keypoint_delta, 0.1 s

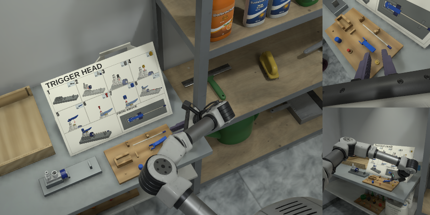R -9 1353 884, -74 67 10, 13 0 99, 25. Base. Camera 1422, -3 80 59, 100 4 0

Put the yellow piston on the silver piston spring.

R500518505503500481494500482
